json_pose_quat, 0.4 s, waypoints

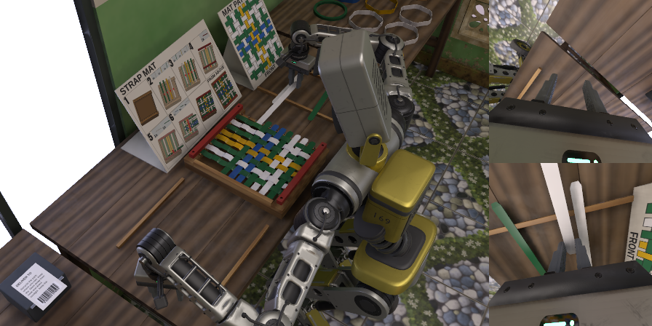R 441 -339 51, 0 0 -100, 100 3 0, 18. L 257 537 106, 0 0 -100, 88 48 0, 50. Base. Camera -202 878 1206, 38 -53 -76, -82 -58 0
{"right": {"position": [0.441, -0.339, 0.051], "rotation": [0.000, 0.696, 0.718, 0.001], "gripper": 0.018}, "left": {"position": [0.257, 0.537, 0.106], "rotation": [0.001, 0.508, 0.861, -0.002], "gripper": 0.050}, "base": [0.000, 0.000, 0.000]}

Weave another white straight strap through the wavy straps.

{"right": {"position": [0.440, -0.328, 0.051], "gripper": 0.014}}
